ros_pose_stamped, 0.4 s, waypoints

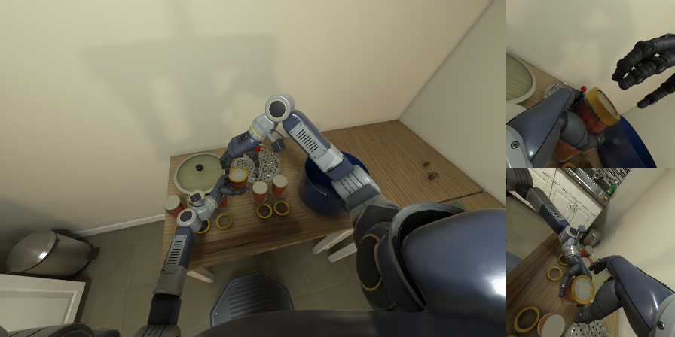R 463 -62 289, 0 0 -100, 6 100 0, 88, tips 15 -5 124, 24 98 126, 7 98 126, -10 40 66, -21 39 59. L 471 -66 187, 0 -100 -7, -100 0 0, 50, tips 15 -15 124, 21 -80 125, 4 -79 125, -12 -81 121, -28 -87 108. Base. Camera 108 -17 743, 60 -14 -79, -23 -97 0
right_pose: {position: {x: 0.4632, y: -0.0623, z: 0.2888}, orientation: {x: -0.029, y: -1.000, z: 0.001, w: 0.002}}
right_gripper: {position: 0.0881}
right_thumb: {thumb_x: 0.0149, thumb_y: -0.0049, thumb_z: 0.1244}
right_index: {index_x: 0.0240, index_y: 0.0982, index_z: 0.1259}
right_middle: {middle_x: 0.0066, middle_y: 0.0980, middle_z: 0.1255}
right_ring: {ring_x: -0.0102, ring_y: 0.0403, ring_z: 0.0658}
right_little: {little_x: -0.0213, little_y: 0.0394, little_z: 0.0595}
left_pose: {position: {x: 0.4712, y: -0.0656, z: 0.1872}, orientation: {x: 0.518, y: -0.515, z: 0.483, w: 0.483}}
left_gripper: {position: 0.0502}
left_thumb: {thumb_x: 0.0152, thumb_y: -0.0146, thumb_z: 0.1240}
left_index: {index_x: 0.0208, index_y: -0.0804, index_z: 0.1251}
left_middle: {middle_x: 0.0036, middle_y: -0.0792, middle_z: 0.1251}
left_ring: {ring_x: -0.0125, ring_y: -0.0814, ring_z: 0.1215}
left_little: {little_x: -0.0278, little_y: -0.0868, little_z: 0.1084}
base: {forward: 0.0000, left: 0.0000, turn_left: 0.000}

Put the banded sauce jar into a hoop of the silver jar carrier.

right_pose: {position: {x: 0.4706, y: -0.0473, z: 0.2834}, orientation: {x: -0.001, y: -1.000, z: -0.001, w: -0.002}}
right_thumb: {thumb_x: 0.0153, thumb_y: -0.0055, thumb_z: 0.1245}
right_index: {index_x: 0.0240, index_y: 0.0986, index_z: 0.1259}
right_middle: {middle_x: 0.0061, middle_y: 0.0987, middle_z: 0.1255}
right_ring: {ring_x: -0.0102, ring_y: 0.0403, ring_z: 0.0654}
right_little: {little_x: -0.0206, little_y: 0.0385, little_z: 0.0588}
left_pose: {position: {x: 0.4705, y: -0.0656, z: 0.1885}, orientation: {x: 0.520, y: -0.512, z: 0.486, w: 0.480}}
left_gripper: {position: 0.0351}
left_thumb: {thumb_x: 0.0170, thumb_y: -0.0369, thumb_z: 0.1199}
left_index: {index_x: 0.0208, index_y: -0.0677, index_z: 0.1241}
left_middle: {middle_x: 0.0039, middle_y: -0.0738, middle_z: 0.1240}
left_ring: {ring_x: -0.0123, ring_y: -0.0789, ring_z: 0.1217}
left_little: {little_x: -0.0279, little_y: -0.0857, little_z: 0.1087}
base: {forward: 0.0005, left: -0.0002, turn_left: 0.000}
